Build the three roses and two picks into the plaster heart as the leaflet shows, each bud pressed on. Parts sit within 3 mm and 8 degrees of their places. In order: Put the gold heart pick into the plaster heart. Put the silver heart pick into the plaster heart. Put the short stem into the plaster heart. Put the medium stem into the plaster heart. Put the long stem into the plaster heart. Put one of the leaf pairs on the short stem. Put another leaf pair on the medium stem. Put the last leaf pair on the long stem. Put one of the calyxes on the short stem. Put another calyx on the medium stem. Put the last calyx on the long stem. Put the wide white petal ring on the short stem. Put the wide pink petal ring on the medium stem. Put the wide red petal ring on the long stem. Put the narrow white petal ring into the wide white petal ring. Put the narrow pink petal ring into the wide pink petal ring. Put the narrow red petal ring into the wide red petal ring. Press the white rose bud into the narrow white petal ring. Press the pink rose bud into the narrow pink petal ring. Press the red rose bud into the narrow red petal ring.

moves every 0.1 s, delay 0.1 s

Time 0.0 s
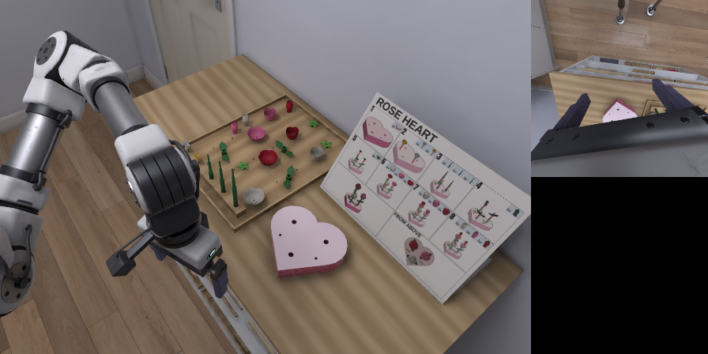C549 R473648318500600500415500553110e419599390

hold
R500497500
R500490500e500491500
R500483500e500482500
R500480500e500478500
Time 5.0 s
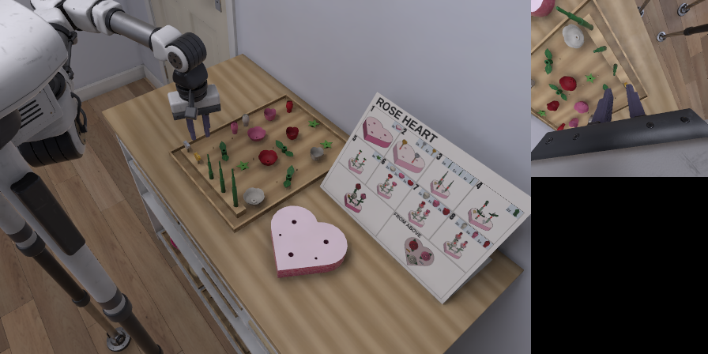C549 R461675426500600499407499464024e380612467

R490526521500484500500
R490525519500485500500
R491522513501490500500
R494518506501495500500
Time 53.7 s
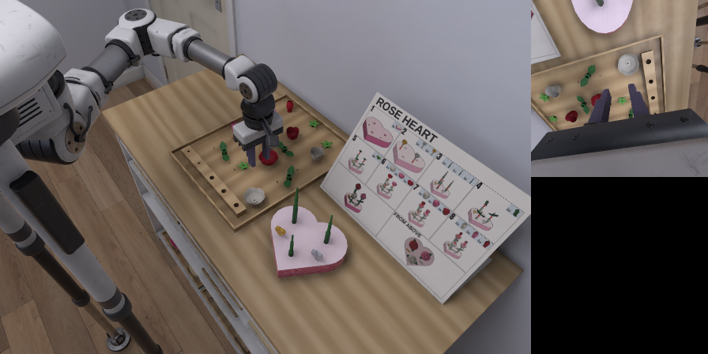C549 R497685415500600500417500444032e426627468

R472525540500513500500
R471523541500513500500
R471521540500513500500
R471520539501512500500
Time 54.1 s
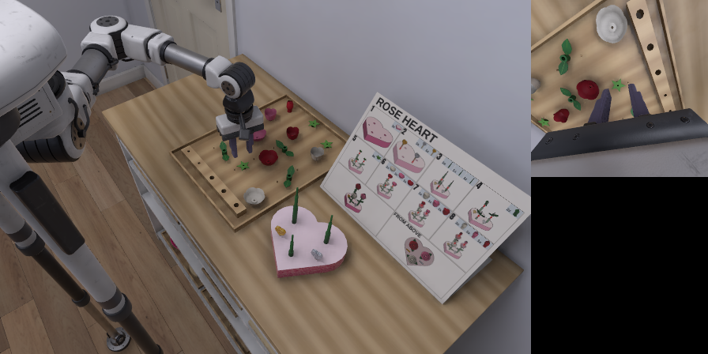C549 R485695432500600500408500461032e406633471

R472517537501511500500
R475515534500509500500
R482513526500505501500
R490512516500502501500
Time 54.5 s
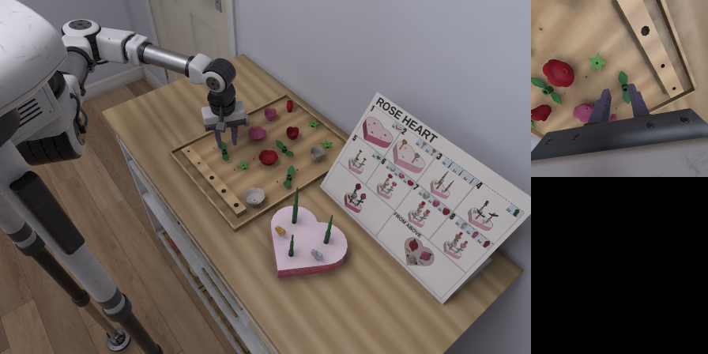C549 R473703447500600500403500475032e388635470

R496507507e494506499
R499502503
R500500501
R500500500
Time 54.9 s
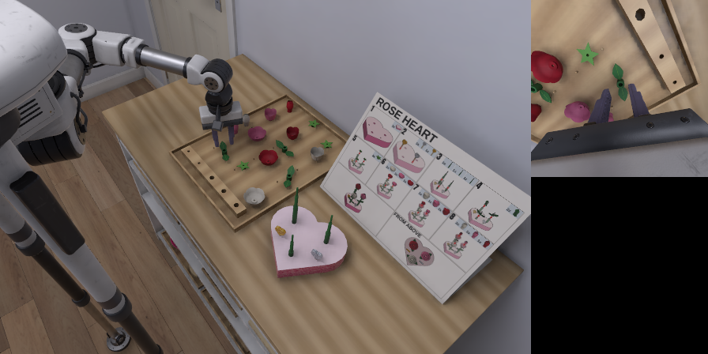C549 R472705450500600500403500476032e384637470

hold
hold
R499506500
R499512501501501499500
R499518501
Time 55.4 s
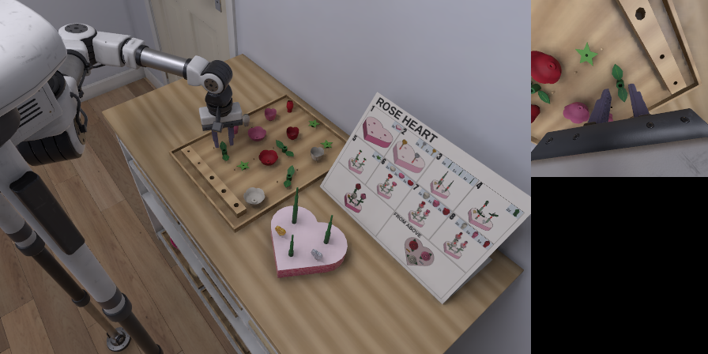C549 R472707450500600500403500476032e384637470

R498521501
R499518500
R500512500
R500506500
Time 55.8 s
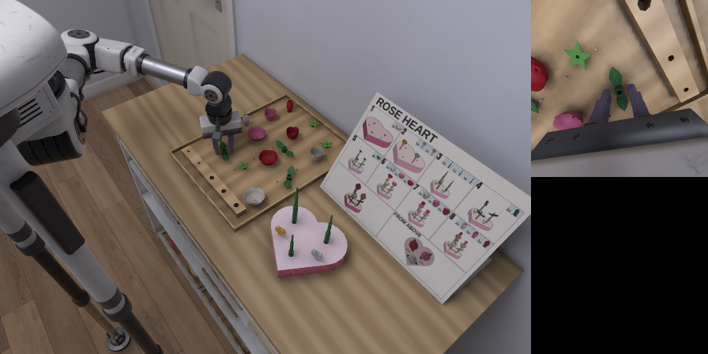C549 R471714450500600501403500477032e384640469

R500502500
hold
R500500500500500500468
R500500500
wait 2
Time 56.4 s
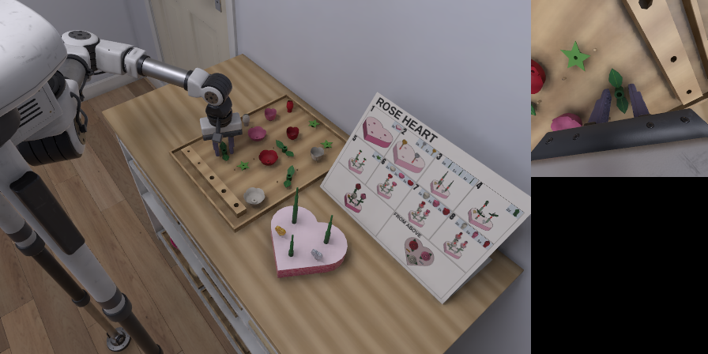C549 R471715450500600501403500477032e384641469

hold
hold
hold
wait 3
R500491499
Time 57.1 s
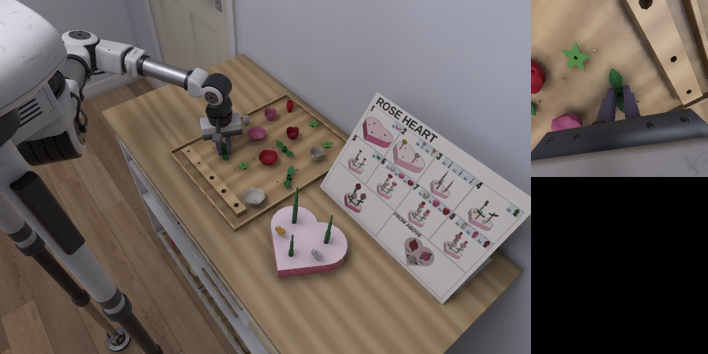C549 R471715450500600501403500477015e384641469

R502481497500499500500
R508474488500498500500
R515472477500496500500
R519475466499493500500
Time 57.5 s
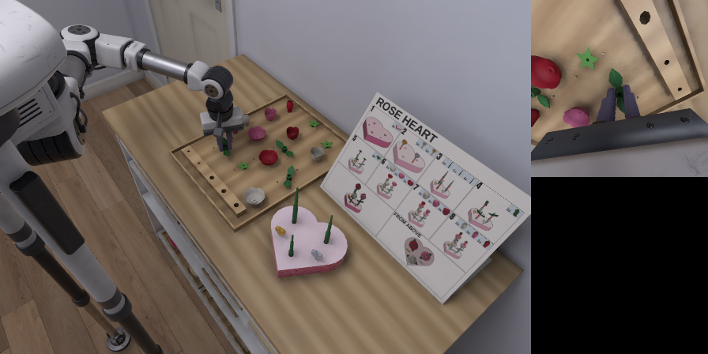C549 R473707447500600501403501475015e385638470

R520479458499490500500e534498503
R521482453500489500500e540500502
R520484449500489500500
R519486449500489500500
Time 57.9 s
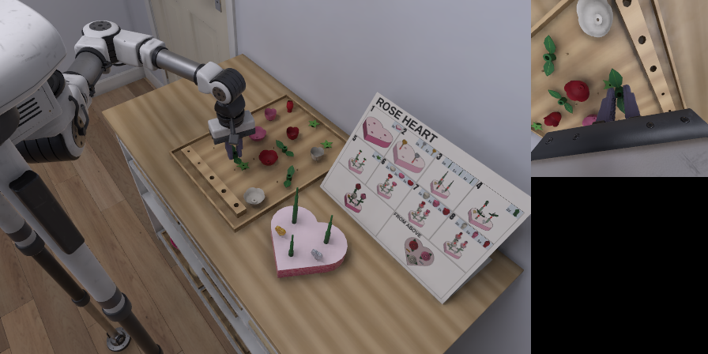C549 R482698429500600501408501461015e400636471

R519487449500489500500
R519486450499489500500
R520486451499489500500
R522485452500489500500
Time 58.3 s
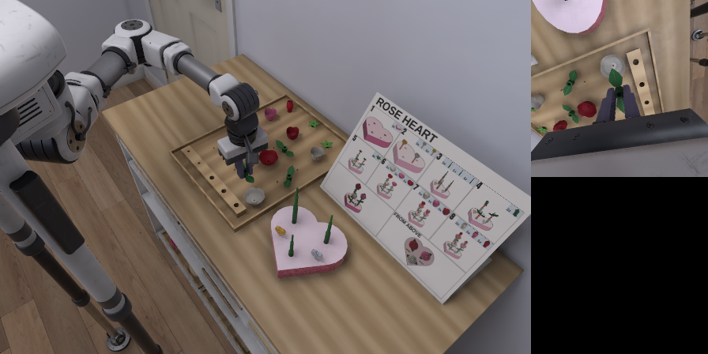C549 R490692407500600501415500447015e421634469

R523486451500489500500
R524486451500489500500e552496475
R525486451499489500500
R527486454499488500500
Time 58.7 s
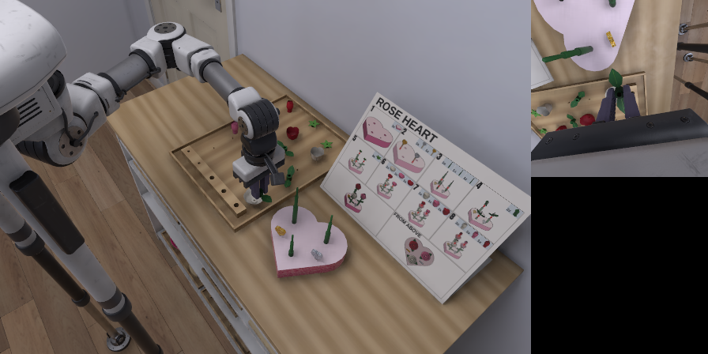C549 R501686386499600501425500434015e444631460

R529487458500489500500
R530489462500491499500
R530492467500493499500
R524497477500495499500
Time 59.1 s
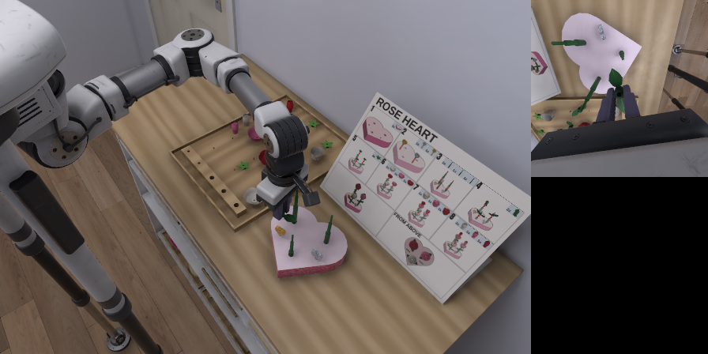C549 R513681369499600501436500423015e463628447

R517502486
R508503494
hold
R500501500
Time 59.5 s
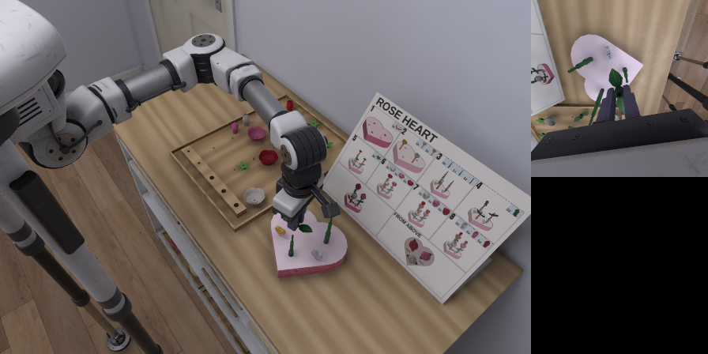C549 R519681364500600501438501421015e469627439

hold
R499501499
R497501493
R495503487
R496506489
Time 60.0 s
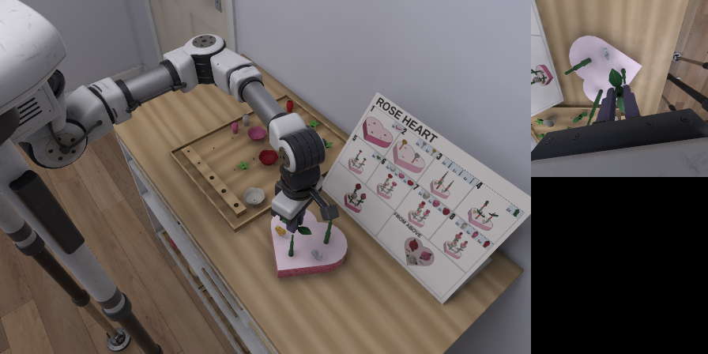C549 R518682362500600501438500421015e470627439

R498509496
R499512500
R499515501
R500516500
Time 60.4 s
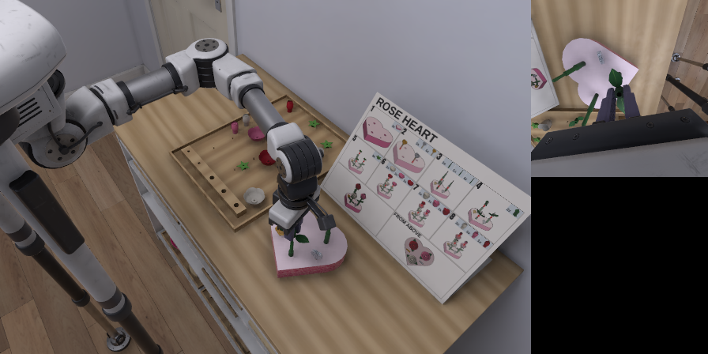C549 R517686360500600501438500421015e471629438

R500515500e499511500
R500509500
hold
R500500500
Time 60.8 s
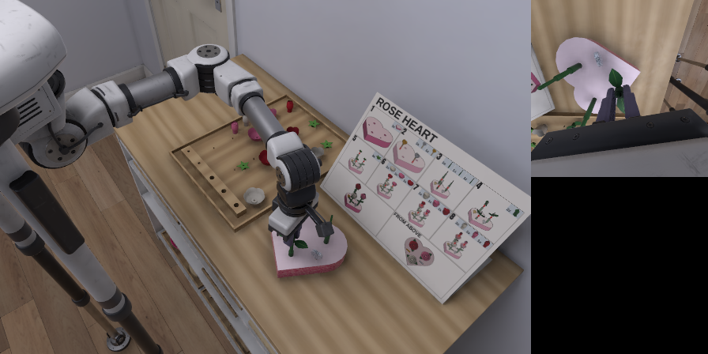C549 R517691360500600501438500421015e471632438

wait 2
R501501500
R502501500
R502503500
R501505500
R500506500
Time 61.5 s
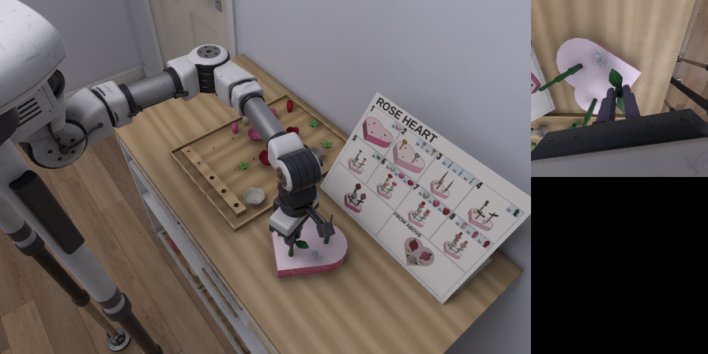C549 R518691360500600501438501421015e471633437

R499506500
R499508500
R500499500
hold
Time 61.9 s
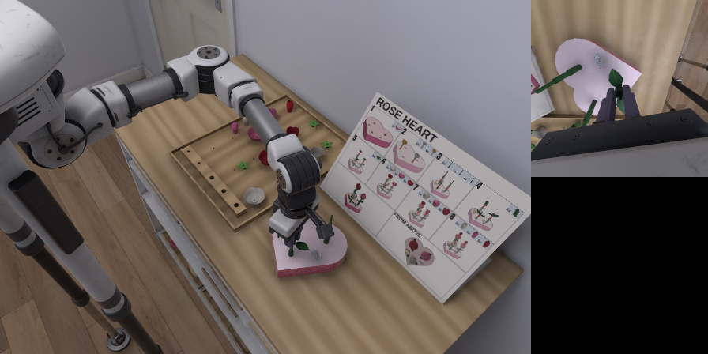C549 R518692360500600500438501421015e471633437

hold
hold
R500499500
hold
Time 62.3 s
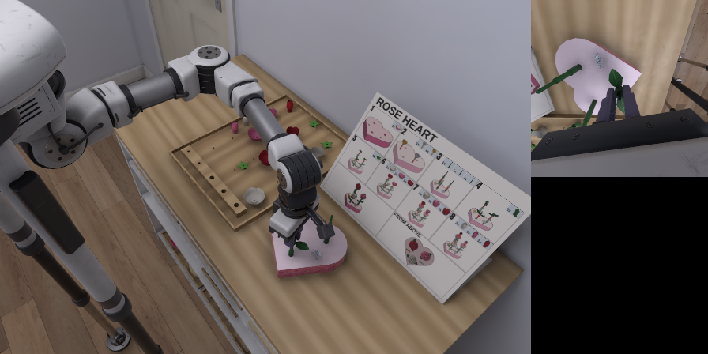C549 R518692360500600501438501421015e471633437

R500498500
R500496500
R500496500
R500496500
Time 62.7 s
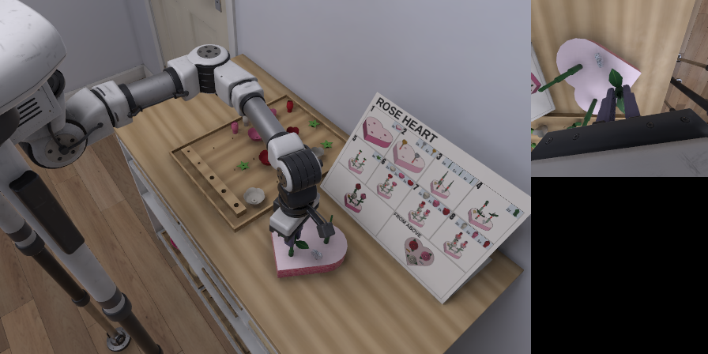C549 R518691360500600501438501421015e471632437

hold
hold
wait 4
R500501500
hold
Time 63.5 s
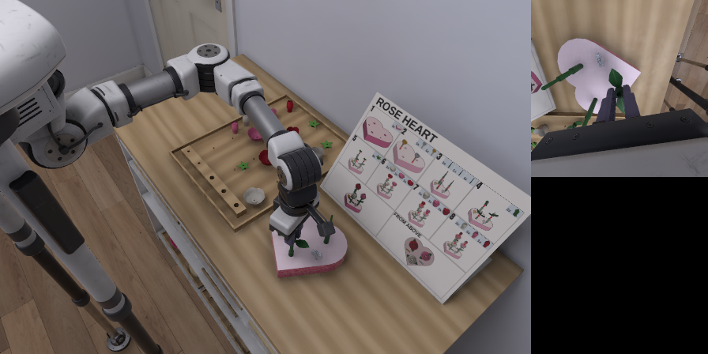C549 R518690360500600501438501421015e471632437

hold
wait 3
R499502500
R499504500
R500506500
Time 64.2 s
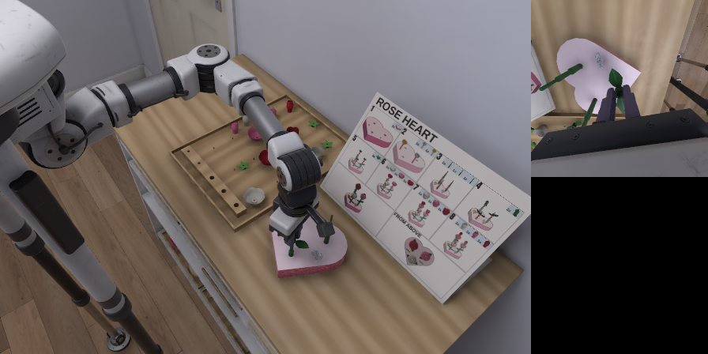C549 R518691360500600501438501421015e471632437

R500506500
R500506500
R500506500
R500506500
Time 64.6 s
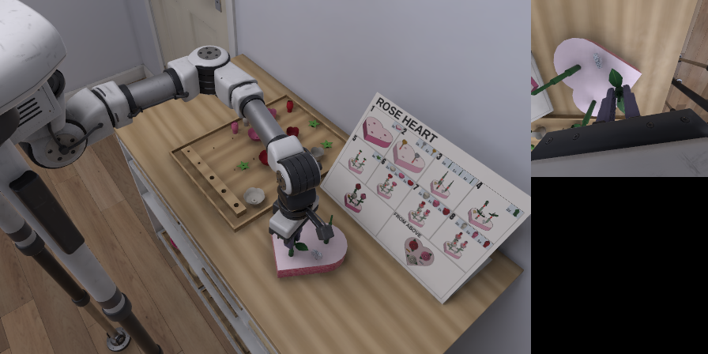C549 R518694360500600501438501421015e471633437

R500506500
R500506500
R500506500
R500506500
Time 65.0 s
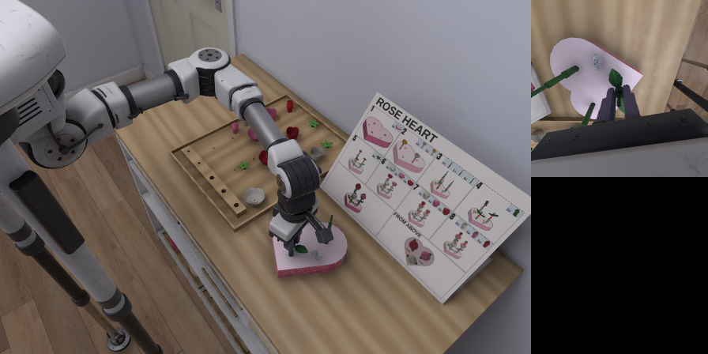C549 R518696360500600501438500421015e471634437

R500505501
R500505501
R500506500
R500506500
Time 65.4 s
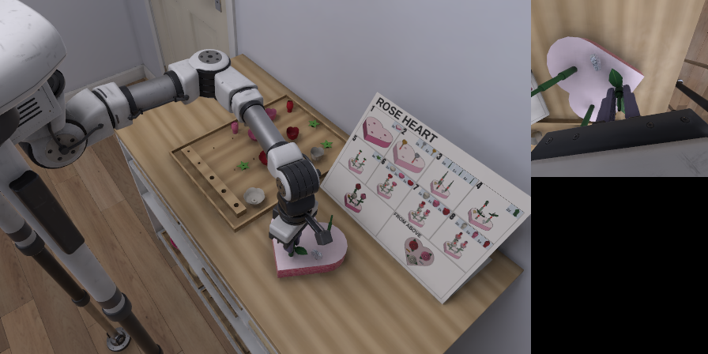C549 R518699360500600501438501421015e471636437

R500506500
R500506500
R500506500
R500504500
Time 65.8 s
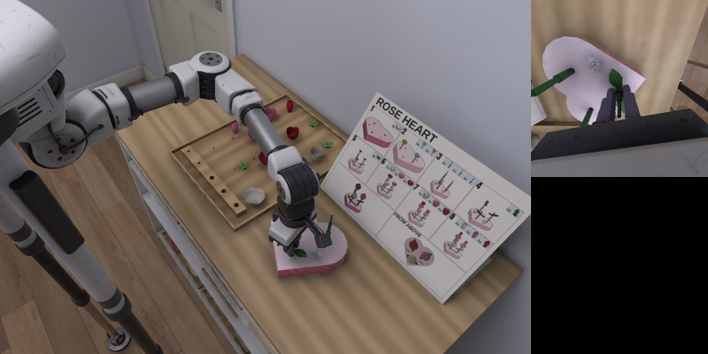C549 R518701360500600501438500421015e471637437

R500503500500500500514
R500501500500500500511
hold
hold
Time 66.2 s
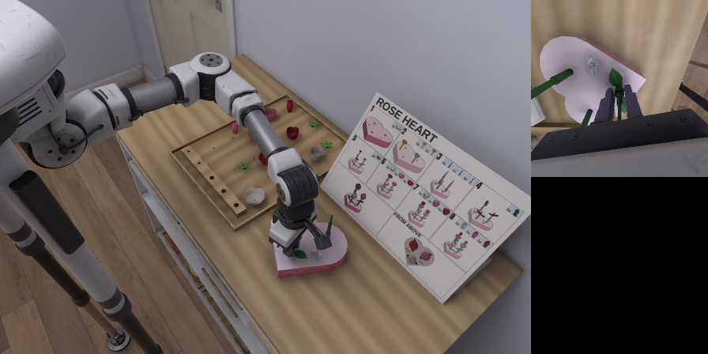C549 R518702360500600501438500421026e471637437

hold
hold
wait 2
R500490500
R501478500
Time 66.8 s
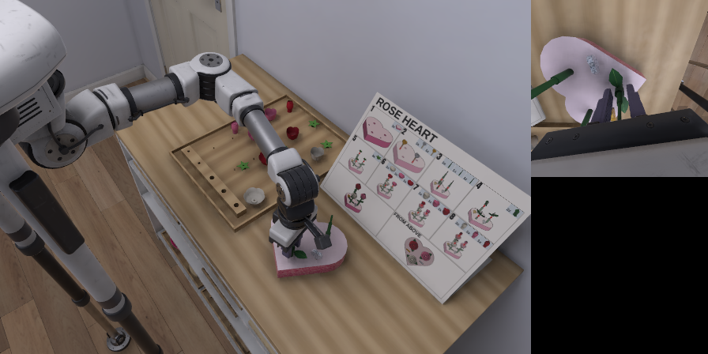C549 R518702360500600501438500421026e471637437

R500466501
R499460501
R496463502
R492472506
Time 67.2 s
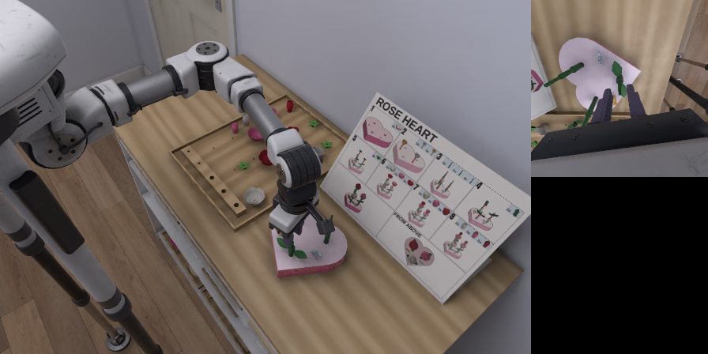C549 R517687360500600501438501421026e471631438

R483485519500499501500e484497519
R475496532500498500500
R476508544499498500500
R483515550500498500500
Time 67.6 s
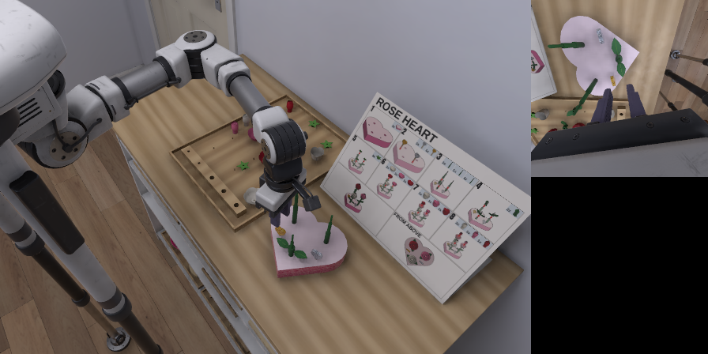C549 R509682370500600500440501420026e464628445

R494520552500497501500
R503523550500497501500
R511524549500497500500
R516523548500498500500
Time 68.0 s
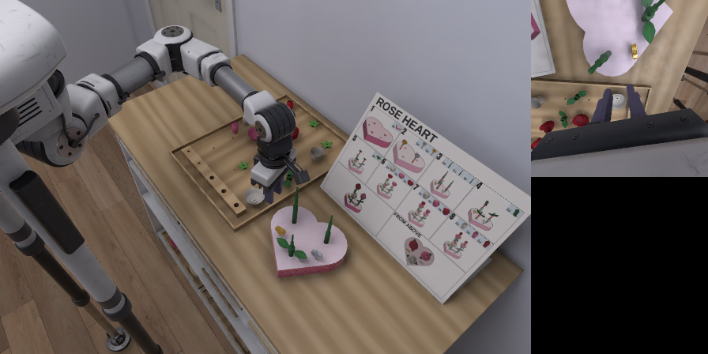C549 R508691392500600500443500418026e448632458

R520522548500498500500
R521520548501497500500e488511505
R519517548501497500500
R516515545500498500500
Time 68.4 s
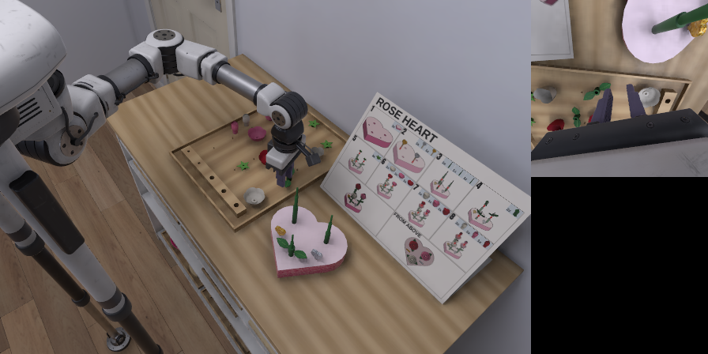C549 R516700412499600500446500416026e441636462

R510513534
R503511521
R500506510
R500502503
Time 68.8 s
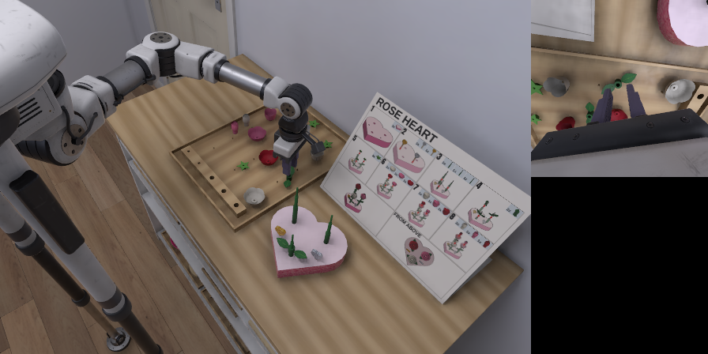C549 R519705425499600499447499415026e438639463

hold
hold
hold
R501508499
R501517499
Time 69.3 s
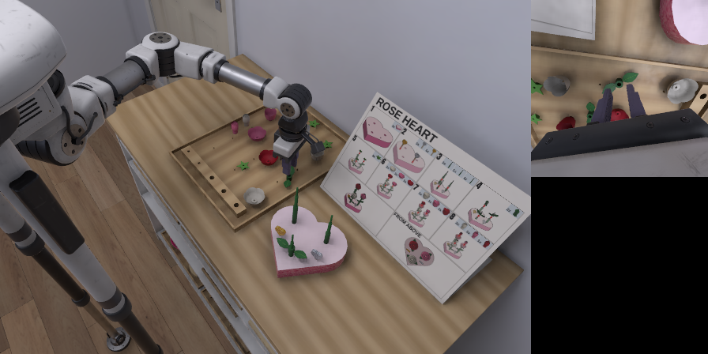C549 R519705425500600500447500415026e437639463

R501520500
R500516501
R500509501
hold
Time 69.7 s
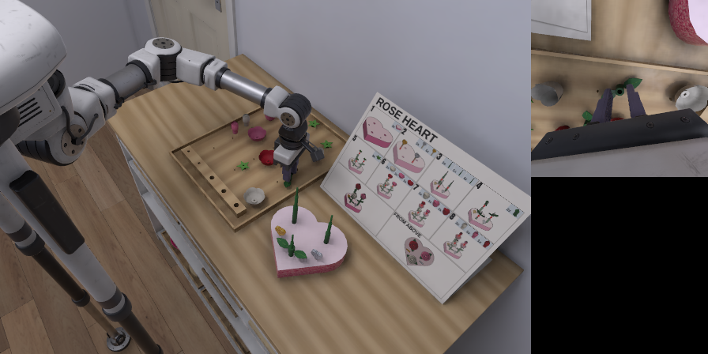C549 R519713425500600500447500415026e438642462

hold
R500500499501500500474
hold
R500500500
